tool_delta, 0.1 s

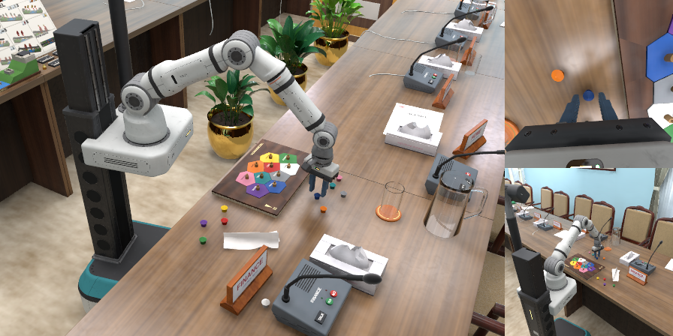R 256 1070 1334, 0 100 1, -79 0 61, 36. Base. Camera 1105, 2 59 81, 100 -3 0

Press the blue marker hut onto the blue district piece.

R500500510 B500500500
